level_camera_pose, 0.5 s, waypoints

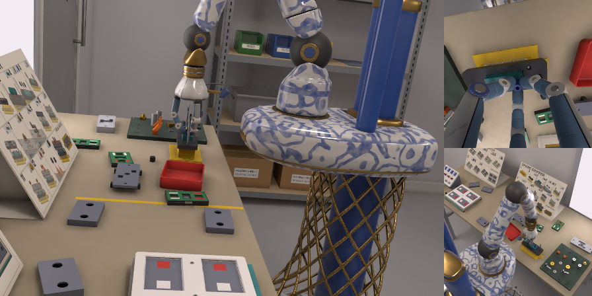R -54 355 1332, 0 100 0, -54 0 -84, 8, tips 0 -13 147, 11 5 146, -11 6 147. Base. Camera 426, 3 29 96, 99 -12 0
R487589583500600500446500416008t500500500i500500500m500500500 B500500500

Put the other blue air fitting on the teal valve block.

R487589583500600500446500416013t500497500i502501500m498501500
